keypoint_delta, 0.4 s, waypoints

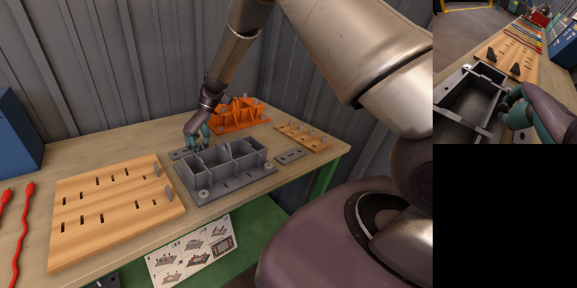R -47 401 550, 20 98 -9, -86 13 -49, 1, tips 15 37 124, 24 53 125, 7 54 125, -10 42 56, -22 41 51. Base. Camera 434, 0 56 83, 100 -1 0

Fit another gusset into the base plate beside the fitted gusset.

R497506498498500495506499499t501513496i498493497m499492496r500501499l501499501 B500500500
